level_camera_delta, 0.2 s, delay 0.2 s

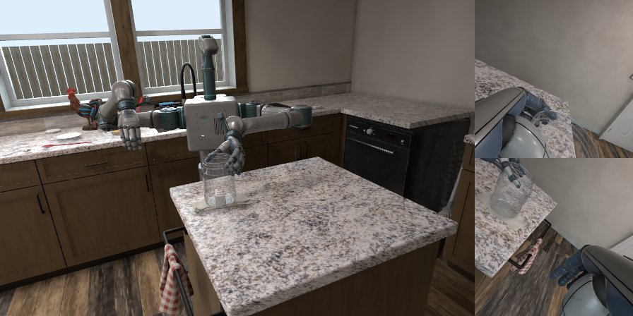R -399 324 1090, -1 100 1, 34 1 -94, 60, tips 15 10 122, 21 85 123, 4 85 123, -13 85 119, -28 87 105. L -75 348 908, -64 41 -65, -71 0 70, 87, tips 16 12 121, 21 -88 123, 4 -92 123, -12 -97 120, -28 -100 99. Camera 1413, -2 34 94, 100 5 0

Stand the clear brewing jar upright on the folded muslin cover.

R499499500500500500501t500500500i500500500m500500500r500500500l500500500 L499505501500500500485t499472502i499524499m500510500r501504501l500501501
